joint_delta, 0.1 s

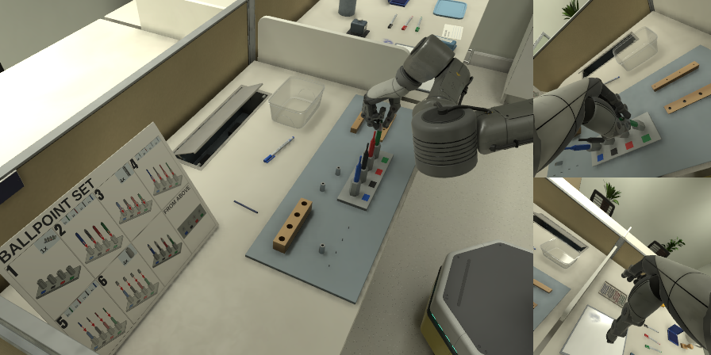R joints 63 76 -29 103 -106 90 -143, 605 -320 417, 0 0 -100, 100 0 0, 104, tips 9 -10 133, 25 112 135, 7 113 135, -11 113 131. L joints 64 50 -79 126 43 -86 98, 570 113 137, -16 -1 -99, -98 -9 16, 4, tips 17 -40 134, 26 -58 135, 6 -62 135, -11 -43 69. Torso joints 711. Base. Camera 395 1125 865, 33 -65 -69, -89 -46 1

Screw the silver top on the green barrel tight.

R507506488500505492502500 L522557471495536703208496t501491497i499504498m500506498r500500497 B500500500
